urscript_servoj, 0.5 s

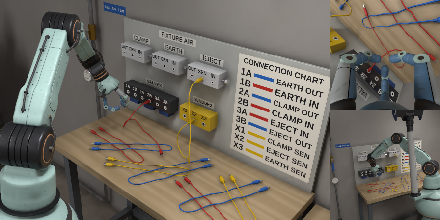R joints -38 39 84 -43 57 -31, 522 258 152, 33 -38 -87, -2 91 -41, 21, tips 0 -18 133, 16 9 132, -16 9 132. Torso joints 280. Base. Camera -397 -860 880, 64 61 -46, 69 -72 0
servoj([-0.6610, 0.6872, 1.4732, -0.7485, 0.9895, -0.5474])
rq_move(218)
set_thumb([0.000, -0.018, 0.133])
set_index([0.016, 0.009, 0.132])
set_middle([-0.016, 0.009, 0.132])
set_torso([0.280])
set_base([0.000, 0.000, 0.0000])

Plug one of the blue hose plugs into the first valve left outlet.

servoj([-0.5600, 0.7467, 1.3173, -0.3125, 1.1301, -0.1264])
set_base([0.000, 0.000, -0.0003])
